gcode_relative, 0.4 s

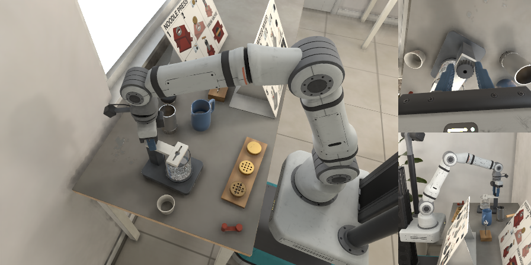R 594 164 151, 0 0 -100, 52 -86 0, 38. Base. Camera 312 505 794, 21 -54 -82, -93 -37 1

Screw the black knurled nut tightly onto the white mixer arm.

G91 G1 X0.0 Y0.0 Z0.0 A0.0 B0.0 C23.0 S38.0
